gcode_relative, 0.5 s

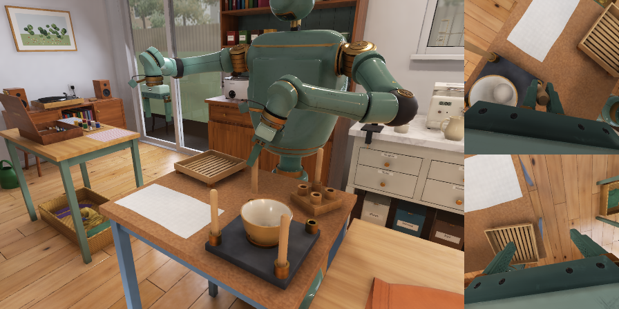R 422 -383 1088, 0 0 -100, 0 -100 0, 110. L 486 95 1036, 14 -38 -92, -94 -34 0, 17. Base. Camera 1102 479 1334, -75 -55 -36, -59 81 -1

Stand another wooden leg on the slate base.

T2 G91 G1 X1.3 Y-0.7 Z-20.7 A0.0 B0.0 C0.0 S0.2
